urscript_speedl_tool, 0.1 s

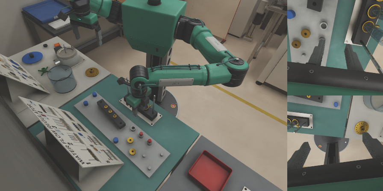R -240 467 742, 0 100 0, -91 0 42, 110. L -7 686 509, 0 100 1, 67 0 74, 42. Camera 826, 2 75 66, 100 -2 0

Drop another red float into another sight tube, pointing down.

speedl(in_tool([0.000, 0.000, 0.000, 0.00, 0.00, 0.00]), a=5) # right
rq_move(0) # right
speedl(in_tool([-0.127, -0.092, 0.179, 0.00, 0.00, 0.00]), a=5) # left
rq_move(159) # left
